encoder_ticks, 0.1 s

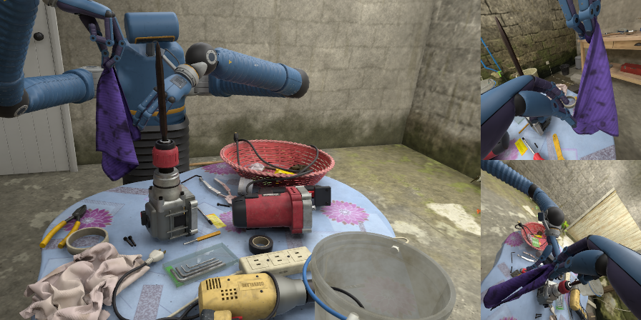R joints 111 25 -41 68 105 -99 -34, 864 -136 1095, 1 20 -98, 6 98 20, 0, tips 15 33 144, 23 46 143, 6 45 143, -9 36 58. L joints 118 32 -81 93 84 -47 58, 869 -67 947, -4 -59 -81, -94 29 -17, 31, tips 15 -19 144, 23 -65 142, 6 -65 142, -9 -32 70. Torso joints 101. Camera 1753 -85 1203, -88 28 -38, 28 96 4
3315,2331,1583,2825,3239,927,1661,0,15,33,144,23,46,143,6,45,143,-9,36,58,3393,2414,1128,3108,3001,1508,2712,31,15,-19,144,23,-65,142,6,-65,142,-9,-32,70,101

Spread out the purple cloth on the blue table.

3316,2330,1583,2825,3240,926,1661,0,16,55,141,20,35,138,5,35,137,-9,36,58,3371,2400,1145,3084,3064,1507,2622,32,15,-17,144,24,-65,142,6,-64,142,-9,-31,70,101
